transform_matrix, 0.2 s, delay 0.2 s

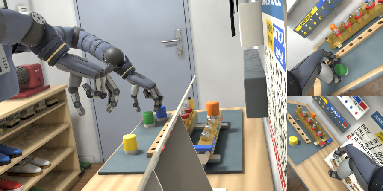R 458 -216 214, 1 0 -100, 98 20 1, 46, tips 15 16 124, 24 77 125, 6 77 125, -10 40 66, -21 39 59. L 506 264 79, 0 0 -100, -98 18 0, 51, tips 15 -13 124, 24 -80 126, 7 -80 125, -10 -40 66, -21 -39 60. Base. Camera 688 -990 399, -15 97 -21, 98 12 -14
right matrix: -0.202 0.979 0.006 0.458 0.979 0.202 0.002 -0.216 0.000 0.006 -1.000 0.214; gripper: 0.046; thumb: 0.015 0.016 0.124; index: 0.024 0.077 0.125; middle: 0.006 0.077 0.125; ring: -0.010 0.040 0.066; little: -0.021 0.039 0.059
left matrix: -0.178 -0.984 0.002 0.506 -0.984 0.178 0.000 0.264 -0.001 -0.002 -1.000 0.079; gripper: 0.051; thumb: 0.015 -0.013 0.124; index: 0.024 -0.080 0.126; middle: 0.007 -0.080 0.125; ring: -0.010 -0.040 0.066; little: -0.021 -0.039 0.060
base: 0.000 0.000 0.000

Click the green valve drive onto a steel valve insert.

right matrix: -0.202 0.979 0.005 0.458 0.979 0.202 0.002 -0.217 0.001 0.006 -1.000 0.214; gripper: 0.045; thumb: 0.014 0.016 0.124; index: 0.024 0.076 0.125; middle: 0.006 0.076 0.125
left matrix: -0.178 -0.984 0.001 0.507 -0.984 0.178 0.000 0.264 0.000 -0.001 -1.000 0.054; middle: 0.006 -0.081 0.125; ring: -0.010 -0.040 0.065
